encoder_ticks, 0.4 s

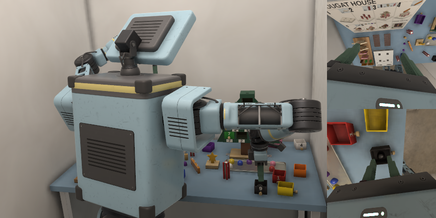R joints 100 72 -121 123 -106 67 -59, 324 -356 68, 1 -2 -100, -92 -40 0, 30. L joints 119 44 -88 81 -76 109 -140, 480 297 414, 0 0 -100, 0 -100 0, 110. Torso joints 520. Base. Camera -937 -794 765, 78 55 -28, 55 -83 -8
3190,2862,677,3442,843,2815,1374,30,3406,2546,1045,2974,1186,3294,460,110,520,0,0,2048

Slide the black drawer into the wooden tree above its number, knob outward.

3189,2868,666,3480,773,2829,1262,62,3407,2546,1045,2975,1186,3294,461,110,520,0,0,2048
